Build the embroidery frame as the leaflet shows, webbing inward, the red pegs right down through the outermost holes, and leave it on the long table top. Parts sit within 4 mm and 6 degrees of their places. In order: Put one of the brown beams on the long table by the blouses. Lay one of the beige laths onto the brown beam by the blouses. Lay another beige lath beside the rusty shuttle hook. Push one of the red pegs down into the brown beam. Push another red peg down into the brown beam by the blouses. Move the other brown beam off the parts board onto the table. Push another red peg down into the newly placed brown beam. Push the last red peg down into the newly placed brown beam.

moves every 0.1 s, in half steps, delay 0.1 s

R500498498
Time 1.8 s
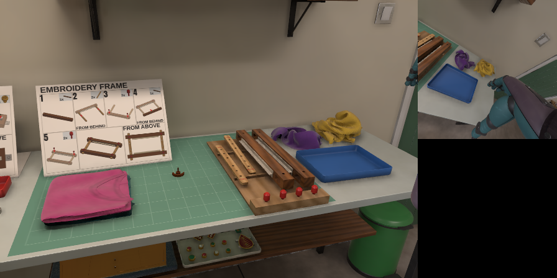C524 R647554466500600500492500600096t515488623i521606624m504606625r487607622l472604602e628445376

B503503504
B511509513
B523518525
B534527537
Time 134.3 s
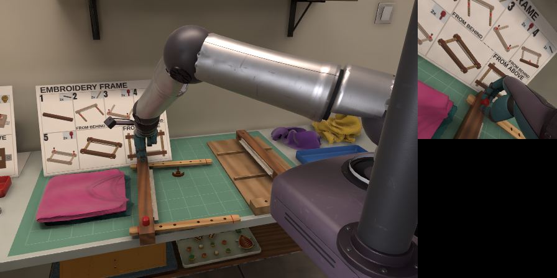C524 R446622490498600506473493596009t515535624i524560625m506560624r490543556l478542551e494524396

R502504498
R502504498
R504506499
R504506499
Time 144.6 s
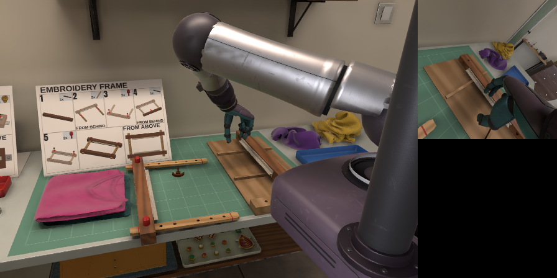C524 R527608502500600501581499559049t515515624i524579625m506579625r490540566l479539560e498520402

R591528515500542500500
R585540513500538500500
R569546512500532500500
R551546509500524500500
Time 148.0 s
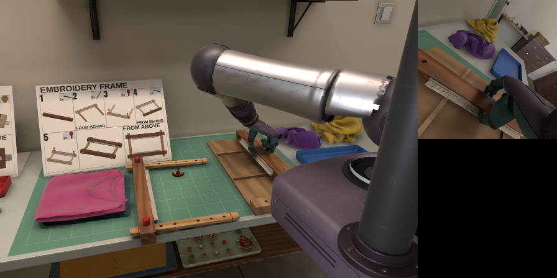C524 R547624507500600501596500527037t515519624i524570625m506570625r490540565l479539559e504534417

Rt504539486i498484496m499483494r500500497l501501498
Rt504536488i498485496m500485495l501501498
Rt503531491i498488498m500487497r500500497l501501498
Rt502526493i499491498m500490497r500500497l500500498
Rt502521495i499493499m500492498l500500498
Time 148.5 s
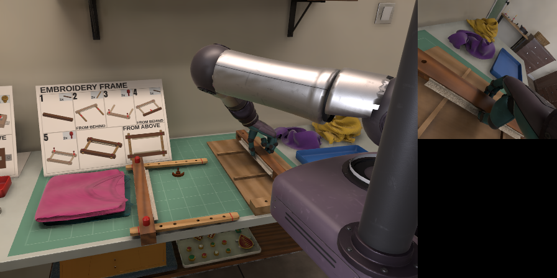C524 R547624507500600501596500527036t515519625i523569625m506569624r490540561l479540555e504534417

Rt501516497i500495499m500494498r500501497l500500498
Rt501512498i500497500m500496499l500501498
Rt501510498i500498499
Rt501512498i500497499r500501499l500501499
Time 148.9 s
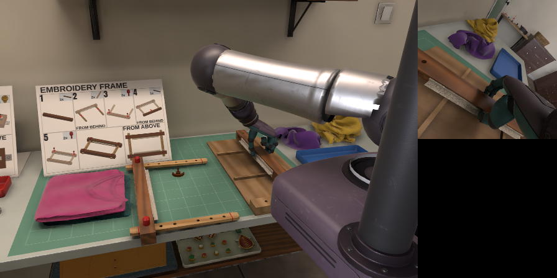C524 R547624507500600501596500527037t515519625i524570625m506570625r490541557l479541552e504534417

Rt501517497i499494499m500493498r499502499
Rt502523495i499491498m499490497
Rt502528493i499488498m499488496
Rt502527493i499489497
hold
Rt502524494i499491498m500489497
R502500498t502523495m500490498
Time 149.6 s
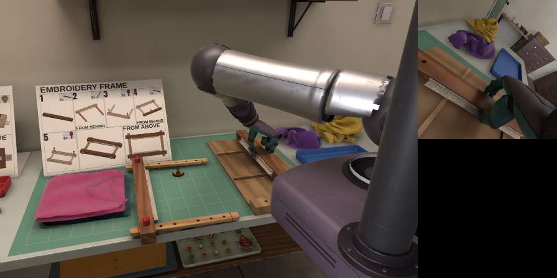C524 R547624507500600501596500527036t515519625i524569625m506570625r490543556l478542551e504534417

R502496498t502522495i499492498m500491497
R502492498t502521495i499493498m500491497
R503486496t501519496i499493499m500492497
R503480496i499494499
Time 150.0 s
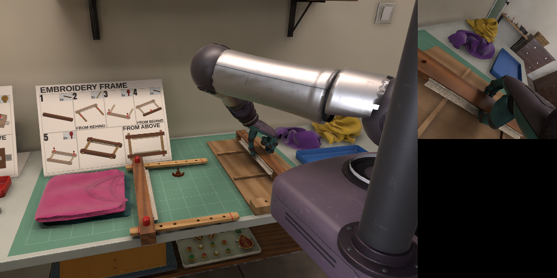C524 R547624506500600501596500527036t515519625i524570625m507570625r490543556l478542551e504534417

R502476498t501518496m499492498
R502478498m499492498
R502478498t502517497
R502482498
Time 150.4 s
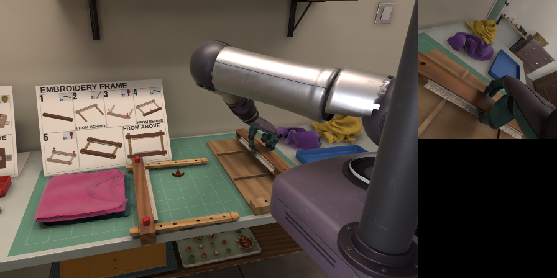C524 R548621506500600501596499527037t514519624i524570625m506570626r490543556l478542551e504532417

R502484498
Rt502516497i499494499
hold
Ri499495499m500493498
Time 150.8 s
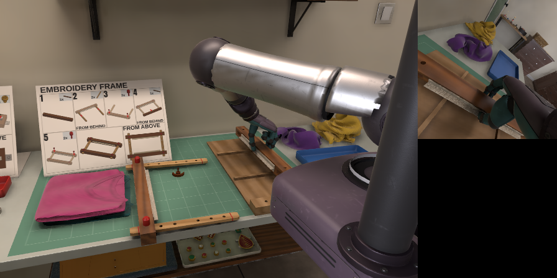C524 R548619506500600501596499527037t514519625i524570625m506570626r490543556l478542551e504531416

Rt502515497
hold
Ri500495499
hold
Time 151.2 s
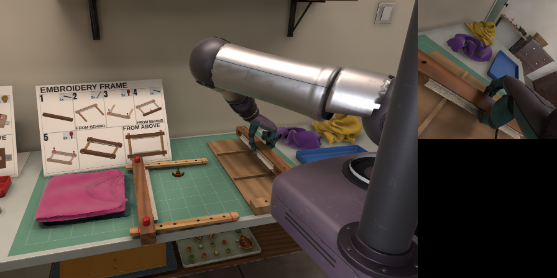C524 R548619506500600501596499527037t515519625i523570625m506570626r490543556l478542551e504531416

hold
Rt502525494i499490498m499489496r500500501
Rt504537487i498484495m499483493
Rt504541485i498482494m499481492
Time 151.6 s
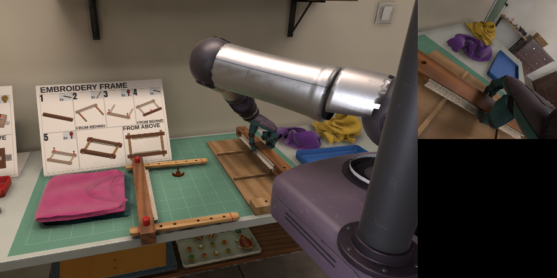C524 R548619506500600501596499527036t515519625i524570625m506570625r490542557l478542551e504531416

Ri498481494m499480492r500501499
Rt505542485i498482495
Rt507542484i497483495
Ri497485496
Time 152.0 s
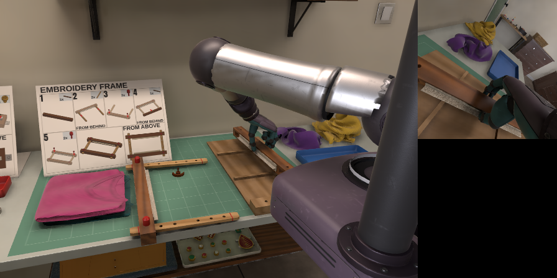C524 R548619506500600501596499527035t512519625i525567625m506569625r490543556l478542551e504531416

hold
hold
R495496495i498483495
R488496489
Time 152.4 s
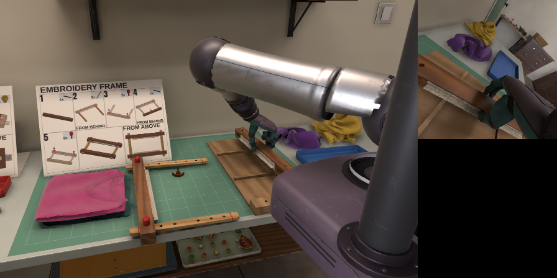C524 R548619506500600501596499527035t513519625i524568625m506569625r490543556l478542551e504531416

R477494483
R468494477
R463496474
R459498469
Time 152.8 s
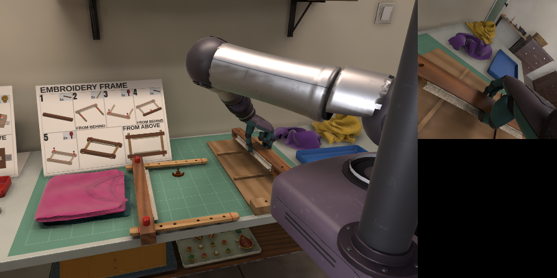C524 R544619504500600501596499527035t513519625i524568625m506569625r490543556l478542551e502530414

R459498469
R460496467t508543484
R460494467
R462496466
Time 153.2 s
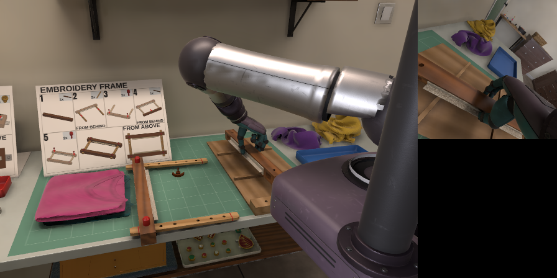C524 R537619499500600501596499527035t514519625i524568625m506569625r490543556l478542551e499530409

R465498462m499482494e482502468
R470500459e481504463
R474500456500502502500
R477500454
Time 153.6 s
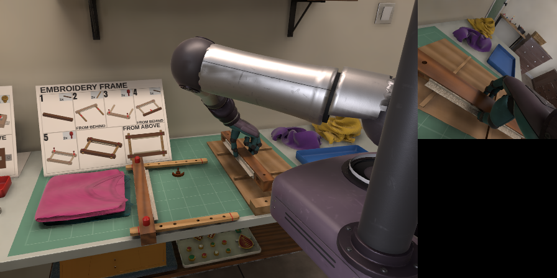C524 R531619493500600501596499527035t515518625i524568625m505568625r490543556l478542551e496530403

R477500454
R477498454
R477498454
R477498452
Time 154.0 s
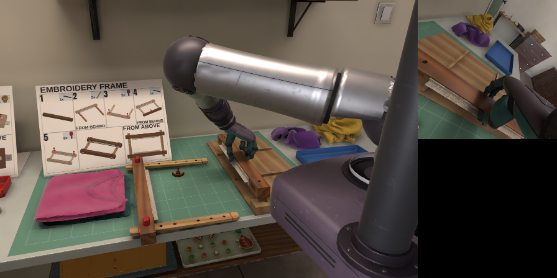C524 R527619486500600501597500526035t516518625i524568625m505568625r490543556l478542551e493529396

R477498452
R475496452t505543484m500483493
R475496452
R477498452498502500500
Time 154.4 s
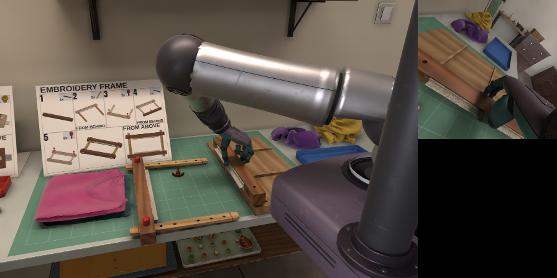C524 R522619478500600501597500526035t516518625i524568625m505568625r490543556l478542551e491527390

R477502452
R479504455
R481506463500500500500
R485508472
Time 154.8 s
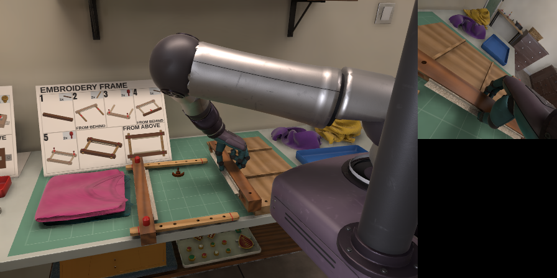C524 R518620471500600500597500526035t515519625i524568625m506568625r490543556l478542551e490526383

R493506482
R498502491
R501498496
Rt504543484
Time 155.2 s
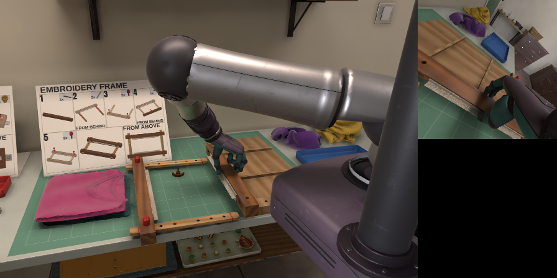C524 R517621468500600501597500526035t515519625i524568625m506568625r490543556l478542551e489527380

hold
hold
hold
R502498498
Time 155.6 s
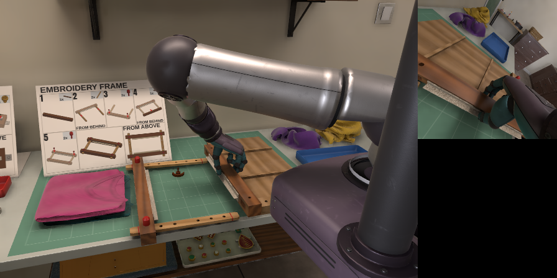C524 R517621468500600500597500526035t513519625i524568625m506569625r490543556l478542551e489527380

R502500498
R502502498
R502502498
R502504498
R502504498
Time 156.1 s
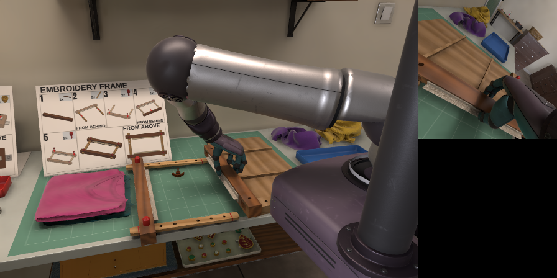C524 R517622468500600500597500526035t513519625i524568625m506569625r490543556l478542551e489527380

R504506499
R504506499
R502506498
R502506498t507543484
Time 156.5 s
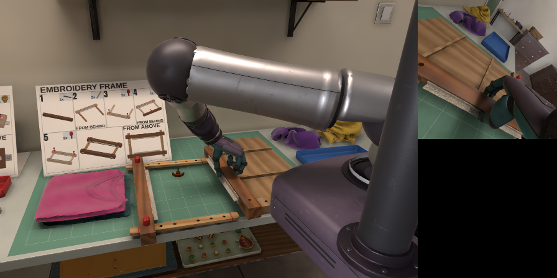C524 R517623468500600500597500526035t513519625i524568625m506569625r490543556l478542551e489528380

R502506500
R504506501
R504506501
R502506498
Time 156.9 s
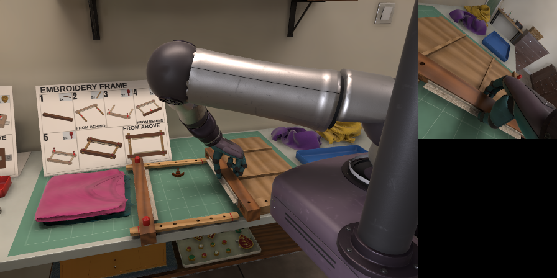C524 R517625468500600500597500526035t514519625i524568625m506569625r490543556l478542551e489529381

R502506498
R500506498
R500506498
R500506498
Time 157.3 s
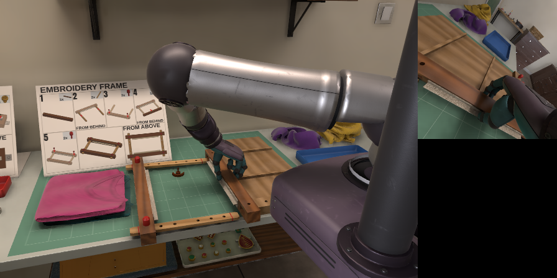C524 R517626468500600500597500526035t514519625i524568625m506569625r490543556l478542551e489530381

R500506498
R502504498
R502504498
hold
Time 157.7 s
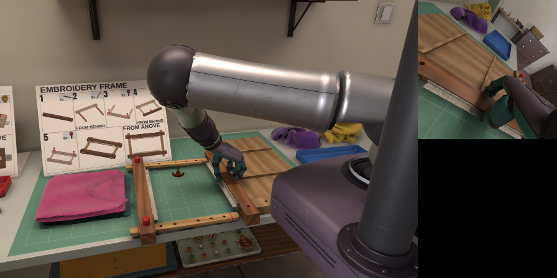C524 R517628468500600500597500526035t514519625i524568625m506569625r490543556l478542551e489531381

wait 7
R502498498
R502500498
R502502498
hold
R502504500e498512498
hold
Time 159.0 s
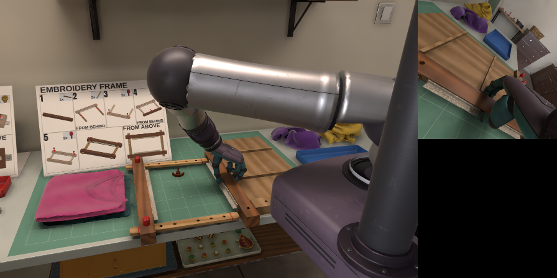C524 R517628468500600501597500526035t514519625i524568625m506569625r490543556l478542551e489531382

hold
hold
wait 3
Rt508542484
hold
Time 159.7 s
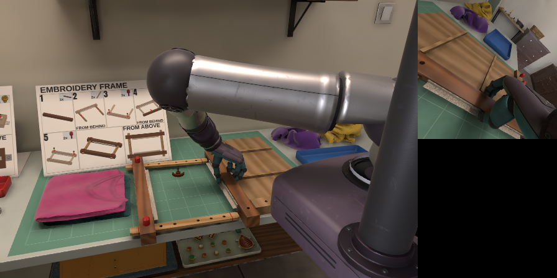C524 R517628468500600500597500526035t514519625i524568625m506569625r490543556l478542551e489532381

hold
R500504498t508543483
hold
R498502498
R496502497
R496502497500502500500
R495502497
R495502497
R495502497500502500500
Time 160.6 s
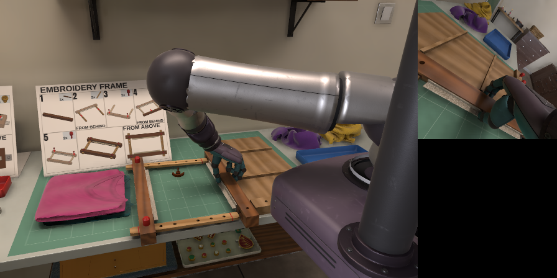C524 R516628468500600500597500525035t514519625i524569625m506569625r490543556l478542551e489532381

R495500497
R495500495
R495500495
R495500495
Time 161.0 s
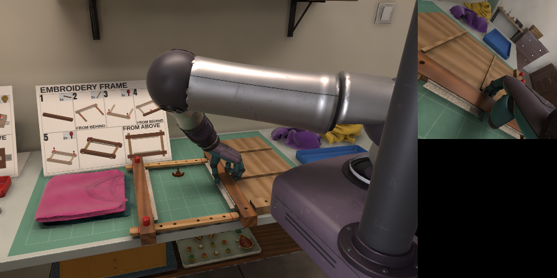C524 R515628468500600500597500525035t515519625i524569625m506569626r490543556l478542551e488532381

hold
hold
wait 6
R498500498
R496500497
